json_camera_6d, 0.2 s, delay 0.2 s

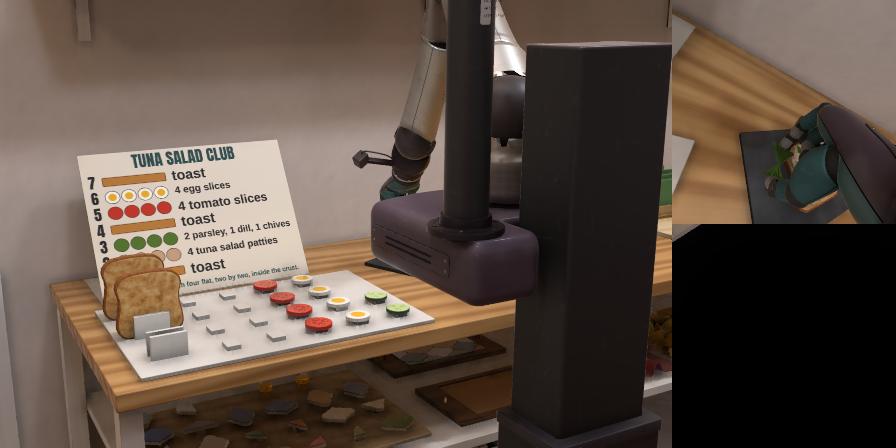R 116 14 1763, 1 97 24, -20 -23 95, 24, tips 14 20 124, 15 72 125, 7 45 62, -10 42 56, -22 42 51. Base. Camera 529, -1 -97 -24
{"arm": {"position": [0.116, 0.014, 1.763], "rotation": [-0.981, 0.056, -0.187, -0.195, -0.232, 0.953], "gripper": 0.024, "thumb": [0.014, 0.020, 0.124], "index": [0.015, 0.072, 0.125], "middle": [0.007, 0.045, 0.062], "ring": [-0.010, 0.042, 0.056], "little": [-0.022, 0.042, 0.051]}, "base": [0.000, 0.000, 0.000]}

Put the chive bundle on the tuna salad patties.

{"arm": {"position": [0.215, -0.005, 1.814], "rotation": [-0.993, 0.041, -0.113, -0.119, -0.241, 0.963], "gripper": 0.009, "thumb": [0.016, 0.032, 0.122], "index": [0.016, 0.060, 0.123], "middle": [0.007, 0.044, 0.063], "ring": [-0.010, 0.042, 0.056], "little": [-0.021, 0.041, 0.052]}, "base": [0.000, 0.000, 0.000]}
